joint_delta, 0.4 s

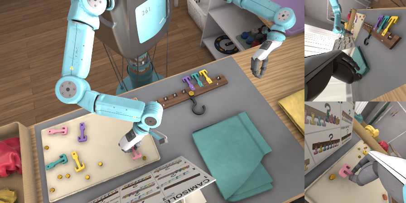R joints 39 55 -47 94 38 -114 140, 403 -470 54, 0 0 -100, -44 -90 0, 0, tips 15 35 124, 16 54 125, 7 45 63. L joints 65 15 -38 50 86 -74 -106, 634 97 147, 44 -25 -86, 34 94 -10, 10, tips 15 -34 124, 21 -59 125, 4 -59 125. Torso joints 320. Base. Camera 651 -587 880, -34 35 -87, 77 63 -5

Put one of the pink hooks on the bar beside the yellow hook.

R501524463605468519431500t503521492i504480490m500500500 L500499500499500500499501t500500500i500500500m500500500
